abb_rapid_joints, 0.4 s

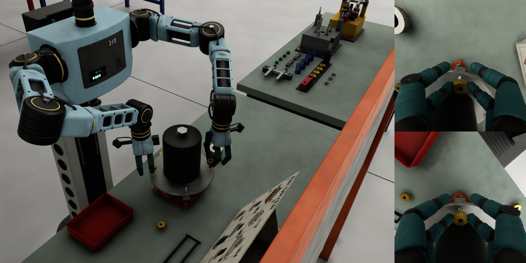R joints 97 36 -117 124 -101 66 136, 353 -87 120, 4 4 -100, -70 72 0, 28, tips 19 -22 131, 19 22 131, -19 18 131, -19 -18 131. L joints 90 22 -109 78 -83 71 23, 522 85 119, -3 -5 -100, 86 -51 0, 29, tips 19 22 131, 19 -23 131, -19 -17 132, -19 18 132. Torso joints 732. Base. Camera 971 -743 953, -43 67 -61, 83 56 3
T_ROB_R: MoveAbsJ [97.5,35.7,-116.9,124.5,-100.9,65.8,135.8], vmax, fine, tool0;
T_ROB_R: g_MoveTo 28.4;
T_ROB_R: Set_thumb [18.6,-22.2,130.9];
T_ROB_R: Set_index [18.6,22.4,130.9];
T_ROB_R: Set_middle [-18.6,17.7,131.5];
T_ROB_R: Set_ring [-18.6,-17.6,131.5];
T_ROB_L: MoveAbsJ [90.3,22.4,-108.6,77.8,-82.9,70.6,23.4], vmax, fine, tool0;
T_ROB_L: g_MoveTo 28.7;
T_ROB_L: Set_thumb [18.6,22.2,131.1];
T_ROB_L: Set_index [18.6,-22.7,131.4];
T_ROB_L: Set_middle [-18.6,-17.4,132.3];
T_ROB_L: Set_ring [-18.6,18.0,132.4];
Set_torso [732.3];
Set_base [0.0,0.0,0.0];

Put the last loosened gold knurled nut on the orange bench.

T_ROB_R: MoveAbsJ [99.4,38.7,-116.8,129.3,-100.1,66.8,129.8], vmax, fine, tool0;
T_ROB_R: g_MoveTo 28.8;
T_ROB_R: Set_thumb [18.6,-22.4,131.0];
T_ROB_R: Set_index [18.6,22.6,130.7];
T_ROB_R: Set_middle [-18.6,-5.3,121.2];
T_ROB_R: Set_ring [-18.6,5.4,121.4];
T_ROB_L: MoveAbsJ [92.0,26.0,-108.4,79.6,-82.3,71.5,27.7], vmax, fine, tool0;
T_ROB_L: g_MoveTo 28.3;
T_ROB_L: Set_thumb [18.6,22.2,130.9];
T_ROB_L: Set_index [18.6,-22.2,130.6];
T_ROB_L: Set_middle [-18.6,6.9,122.2];
T_ROB_L: Set_ring [-18.6,-6.5,122.3];
Set_base [0.1,0.0,0.0];
